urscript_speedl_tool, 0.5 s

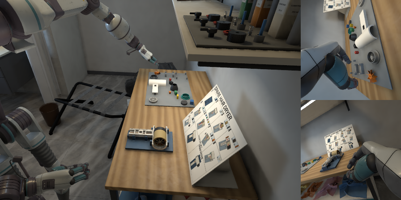R -272 661 481, 40 50 77, 92 -25 -32, 6, tips 22 45 153, 30 71 155, 6 71 154. L 44 602 1465, 60 71 37, -53 0 85, 40, tips 21 -17 153, 21 -99 155, 9 -54 93. Base. Camera 728, 1 56 83, 100 -2 0

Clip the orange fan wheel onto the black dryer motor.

speedl(in_tool([0.000, 0.000, 0.000, 0.00, 0.00, 0.00]), a=5) # right
rq_move(241) # right
set_thumb([0.000, 0.000, 0.000]) # right
set_index([0.000, 0.000, 0.000]) # right
set_middle([0.000, 0.000, 0.000]) # right
speedl(in_tool([0.004, 0.026, 0.013, -0.05, 0.06, -0.04]), a=5) # left
rq_move(170) # left
set_thumb([0.000, 0.000, 0.000]) # left
set_index([0.000, 0.000, 0.000]) # left
set_middle([0.000, 0.000, 0.000]) # left
set_base([0.000, 0.000, 0.000])
